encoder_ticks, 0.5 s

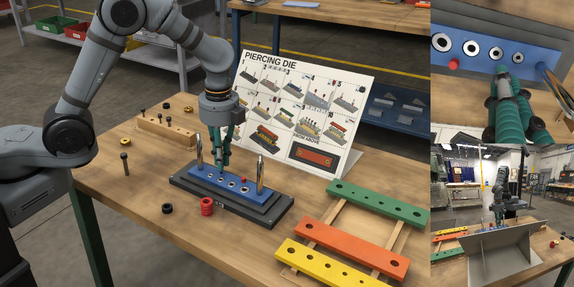R joints 63 -26 25 107 -14 55 74, 416 -352 76, 1 0 -100, -81 59 -1, 12. Torso joints 759. Base. Camera -305 -853 686, 69 50 -53, 57 -82 -3
2766,1748,2335,3261,1885,2677,2893,12,759,0,0,2048

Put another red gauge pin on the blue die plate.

2765,1747,2339,3270,1889,2663,2900,7,759,0,0,2048
